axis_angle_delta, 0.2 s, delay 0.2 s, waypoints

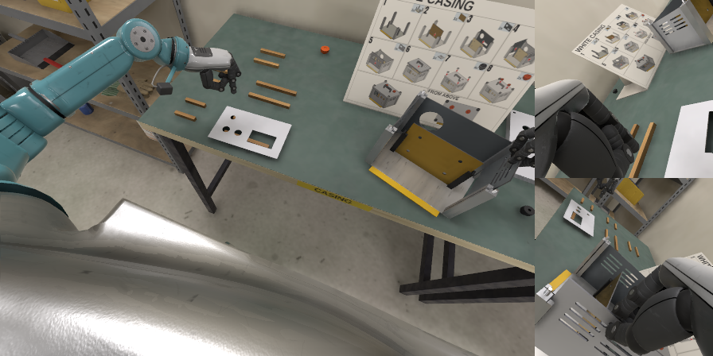R 532 -329 1017, 7 20 -98, 36 91 21, 0, tips 16 40 124, 22 52 126, 5 53 125. L 522 299 979, 22 -22 -95, -67 67 -31, 0, tips 21 -44 80, 18 -48 125, 6 -43 74. Base. Head 23 62. Camera 108 25 1406, 44 19 -88, 39 -92 0

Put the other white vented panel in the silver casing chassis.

right position: -0.1 0.0 -2.3; rotation: -0.98 -0.05 -0.18 0.1; thumb: 0.2 1.3 -0.5; index: -0.2 -1.0 -0.4; middle: 0.0 -0.6 -0.3
left position: 0.0 0.0 0.0; rotation: -0.42 -0.91 0.03 0.2; thumb: 0.0 0.0 0.0; index: -0.1 0.0 0.0; middle: 0.0 0.0 0.0
base: 0.0 0.1 0.0
